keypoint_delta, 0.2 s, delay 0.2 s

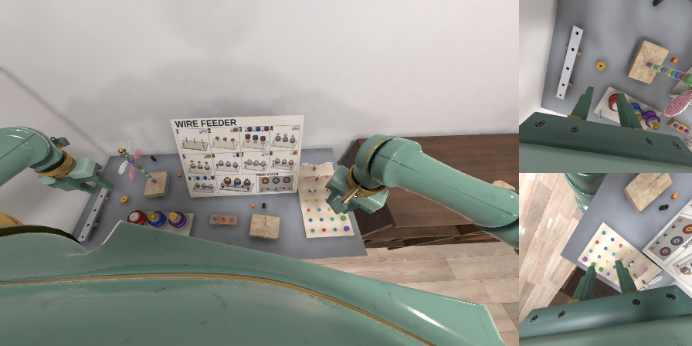R 215 447 170, 0 100 0, -80 0 60, 36. L -502 492 240, 0 100 1, 97 -1 23, 42. Base. Head 12 59. Camera 640, 0 86 52, 100 0 0

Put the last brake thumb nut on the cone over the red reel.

R500500500497500503504500498 L479585517493500512504499483 B500500500 E500500
